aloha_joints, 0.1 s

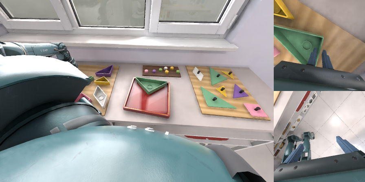R joints 47 91 -17 125 -71 114 -142, 287 -385 310, 0 0 -100, 0 -100 0, 110. L joints 83 102 -109 69 -79 67 -74, 217 712 51, 0 0 -100, 63 78 0, 18. Torso joints 342. Base. Head 40 50. Camera 88 49 525, 49 41 -77, 64 -77 0
[1.454, 1.781, -1.909, 1.207, -1.375, 1.161, -1.294, 0.17, 0.827, 1.594, -0.304, 2.182, -1.237, 1.982, -2.473, 1.00, 0.342, 0.000, 0.000, 0.000, 0.697, 0.872]

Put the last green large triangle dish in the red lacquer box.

[1.456, 1.775, -1.933, 1.204, -1.365, 1.141, -1.295, 0.17, 0.837, 1.572, -0.290, 2.174, -1.237, 2.013, -2.463, 1.00, 0.338, 0.000, 0.000, 0.000, 0.697, 0.872]
